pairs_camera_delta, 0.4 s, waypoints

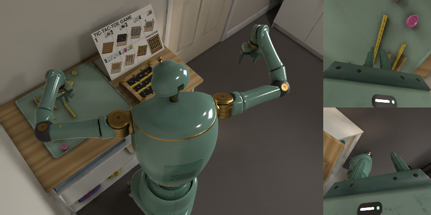R 474 -260 1584, -5 52 85, 100 -2 8, 75. L -524 -34 1545, -6 53 84, -74 54 -39, 17. Base. Camera 1386, 5 -53 -85

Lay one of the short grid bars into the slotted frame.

R: position x=+0 y=+0 z=+0 | L: position x=-5 y=+24 z=+38 rotation rx=+0.3 ry=+0.5 rz=+1.0 | base forward=+0 left=+0 turn_left=+0.0
